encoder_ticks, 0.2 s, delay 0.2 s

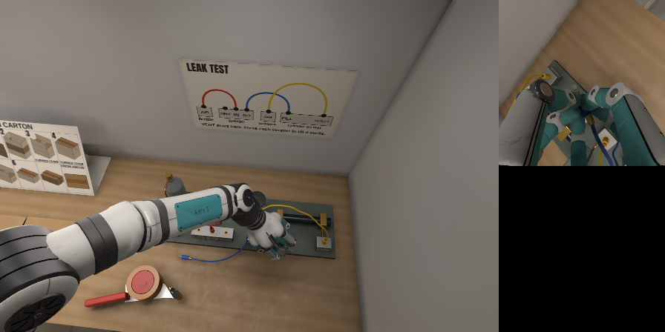R joints 26 41 91 -46 41 -82, 594 -387 253, 1 -53 -84, -1 84 -53, 14, tips 0 -13 142, 9 -3 140, 13 9 143, -13 9 143, -9 -3 140. Torso joints 788. Base. Camera 337 -389 1069, 49 19 -85, 37 -93 0
2339,2520,3088,1520,2515,1114,14,0,-13,142,9,-3,140,13,9,143,-13,9,143,-9,-3,140,788,0,0,2048

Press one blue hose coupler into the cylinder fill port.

2373,2564,3001,1703,2551,988,1,0,-11,141,6,-2,138,4,5,138,-3,5,138,-7,-3,139,788,0,0,2048
